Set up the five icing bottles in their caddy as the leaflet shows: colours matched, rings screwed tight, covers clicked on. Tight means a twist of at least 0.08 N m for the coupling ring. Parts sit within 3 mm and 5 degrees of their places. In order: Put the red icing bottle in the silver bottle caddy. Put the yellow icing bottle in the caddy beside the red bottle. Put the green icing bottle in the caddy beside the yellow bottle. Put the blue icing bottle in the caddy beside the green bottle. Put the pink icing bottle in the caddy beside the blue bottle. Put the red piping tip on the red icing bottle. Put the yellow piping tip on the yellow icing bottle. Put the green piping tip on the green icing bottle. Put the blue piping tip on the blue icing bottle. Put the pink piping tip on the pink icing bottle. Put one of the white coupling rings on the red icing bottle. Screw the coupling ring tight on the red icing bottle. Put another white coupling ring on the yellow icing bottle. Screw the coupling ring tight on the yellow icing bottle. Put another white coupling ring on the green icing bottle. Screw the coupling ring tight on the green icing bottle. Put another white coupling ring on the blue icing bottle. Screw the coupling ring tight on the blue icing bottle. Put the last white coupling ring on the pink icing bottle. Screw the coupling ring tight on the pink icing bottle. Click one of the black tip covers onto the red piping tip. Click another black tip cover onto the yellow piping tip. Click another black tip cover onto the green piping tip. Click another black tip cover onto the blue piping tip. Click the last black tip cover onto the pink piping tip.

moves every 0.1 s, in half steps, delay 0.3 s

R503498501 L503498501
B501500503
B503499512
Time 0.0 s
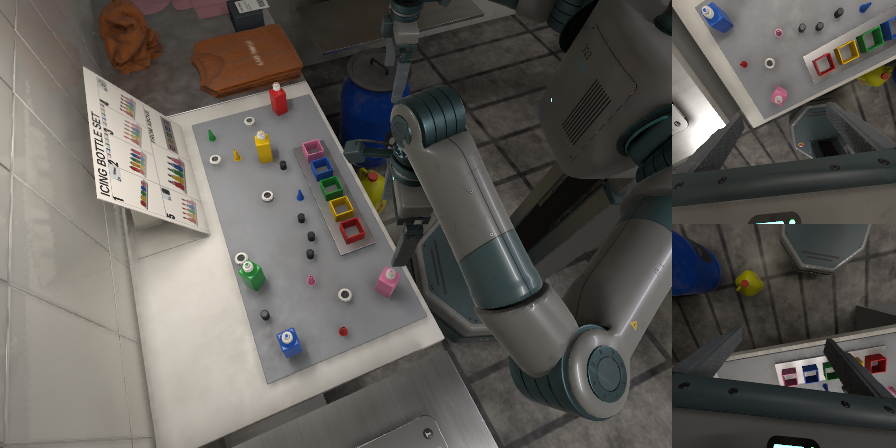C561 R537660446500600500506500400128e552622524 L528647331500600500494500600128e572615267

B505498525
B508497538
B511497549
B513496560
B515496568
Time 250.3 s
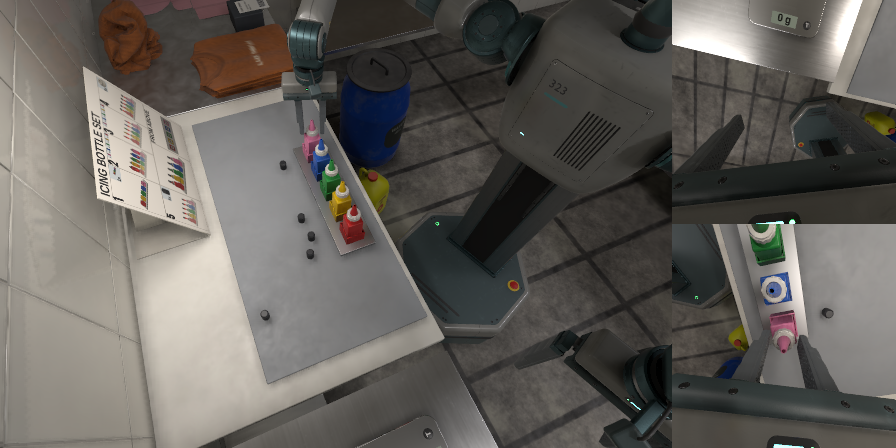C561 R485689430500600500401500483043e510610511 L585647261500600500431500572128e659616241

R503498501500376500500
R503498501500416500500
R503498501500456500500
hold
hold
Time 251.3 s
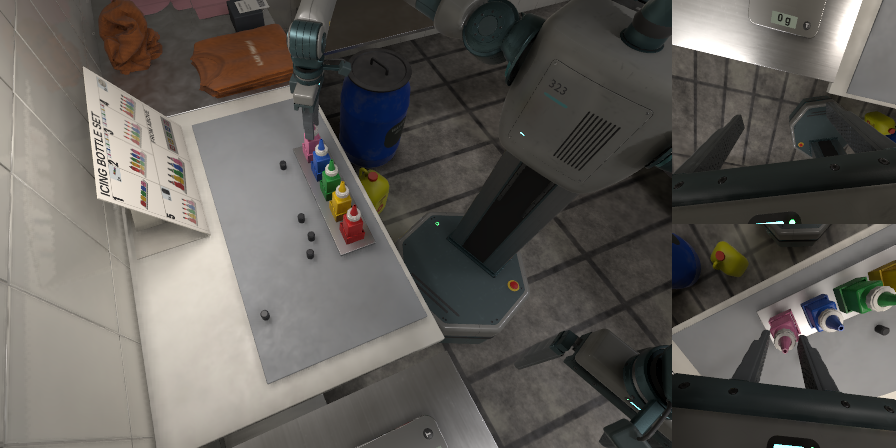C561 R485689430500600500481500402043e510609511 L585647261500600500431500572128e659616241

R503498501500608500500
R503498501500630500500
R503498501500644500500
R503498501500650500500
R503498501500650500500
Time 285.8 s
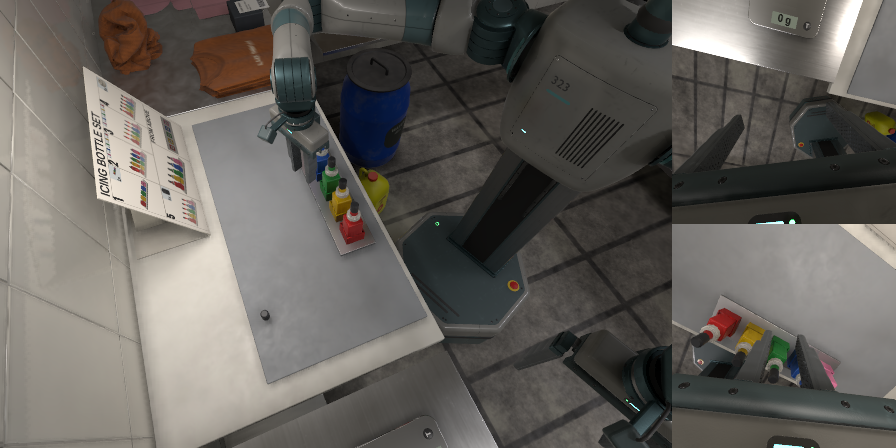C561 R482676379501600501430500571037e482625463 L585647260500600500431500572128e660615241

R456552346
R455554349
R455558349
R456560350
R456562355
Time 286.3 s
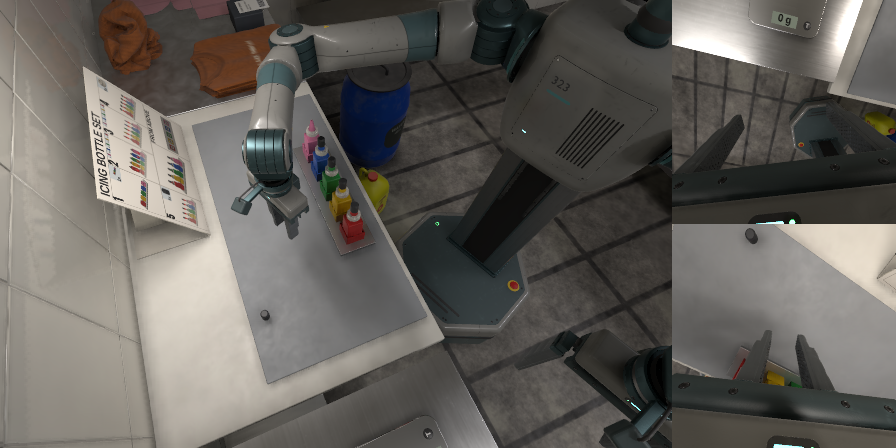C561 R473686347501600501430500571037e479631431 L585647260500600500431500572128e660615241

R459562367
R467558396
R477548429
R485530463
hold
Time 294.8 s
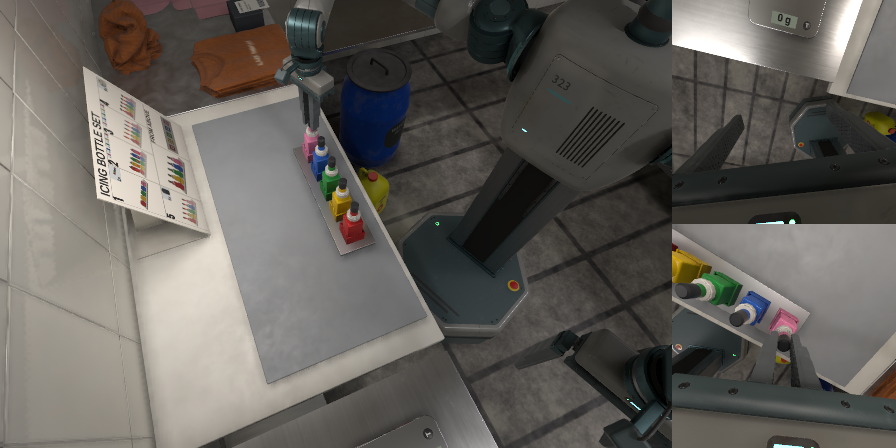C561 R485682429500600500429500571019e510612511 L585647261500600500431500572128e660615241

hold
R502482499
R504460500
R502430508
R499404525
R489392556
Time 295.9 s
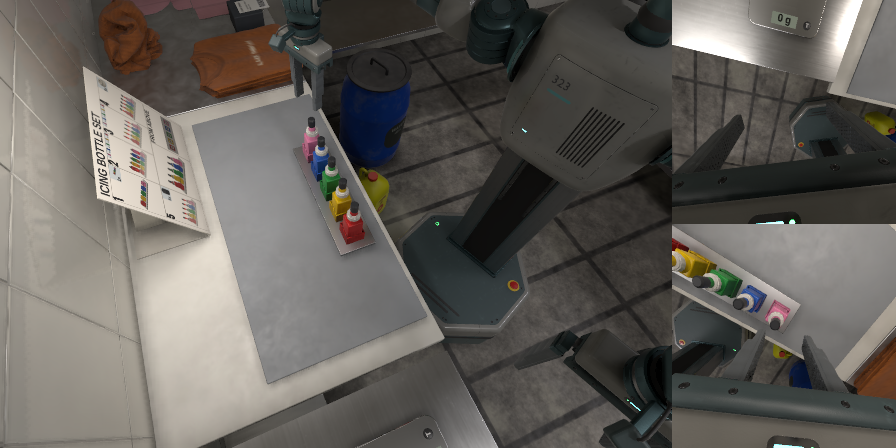C561 R483664436500600500429500571058e514609515 L585647261500600500431500572128e660615241

R488502563e534494521
R493506532
R499502512
hold
hold
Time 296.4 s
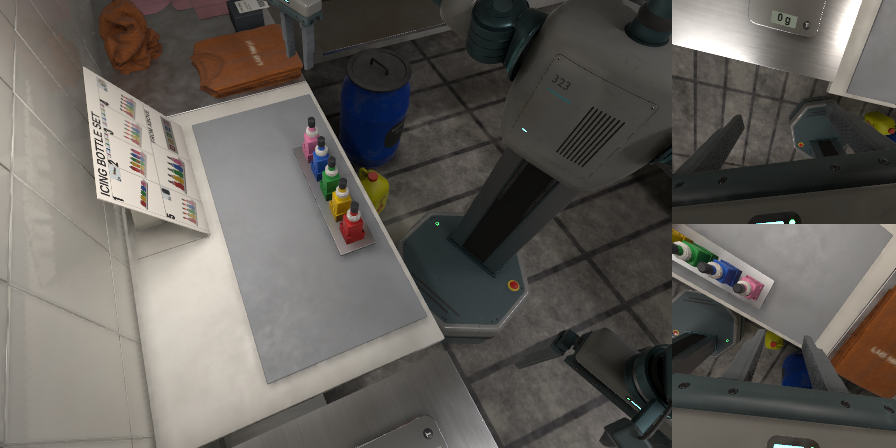C561 R477656459500600499429501571058e529605525 L585647261500600500431500572128e660615241

hold
hold
hold
hold
hold
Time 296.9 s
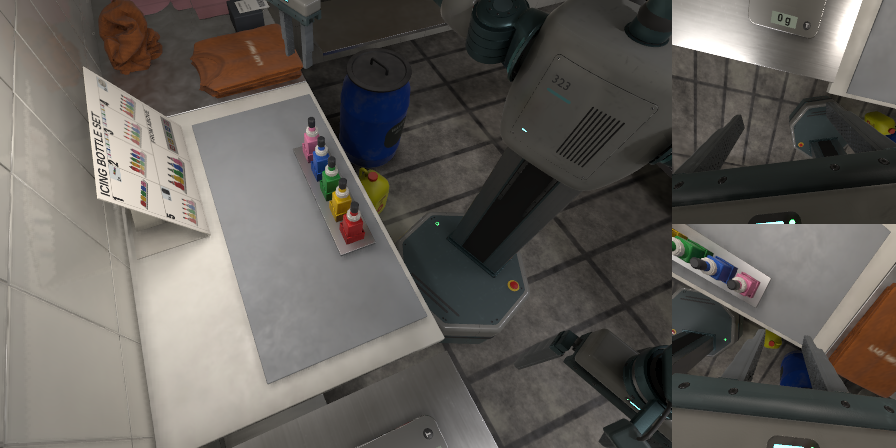C561 R477656461500600500429500571058e530605526 L585647261500600500431500572128e660615241

hold
hold
hold
hold
hold
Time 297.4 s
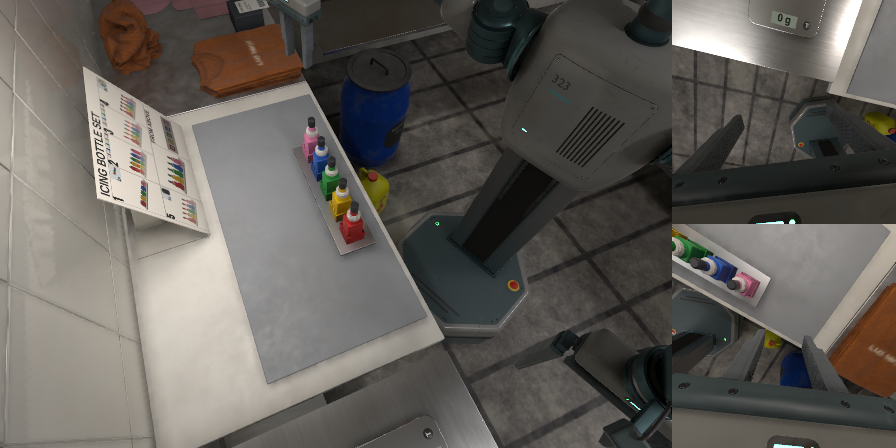C561 R477656461500600500430500571058e530605526 L585647261500600500431500572128e660615241

done
